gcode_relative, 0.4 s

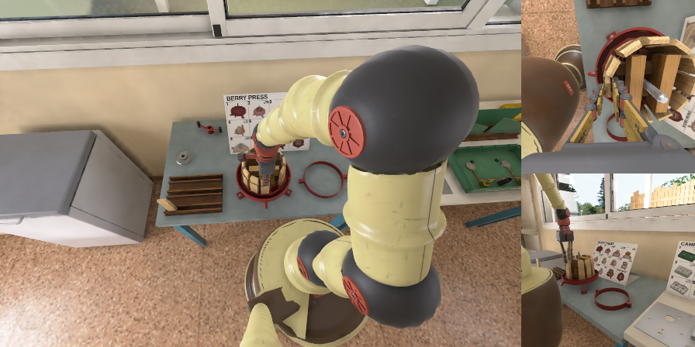R 374 7 959, 0 0 -100, 95 -31 0, 17. Base. Camera 34 167 1706, 44 -18 -88, -38 -93 0

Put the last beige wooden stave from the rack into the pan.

G91 G1 X0.9 Y0.0 Z12.4 A0.0 B0.0 C0.0 S19.2
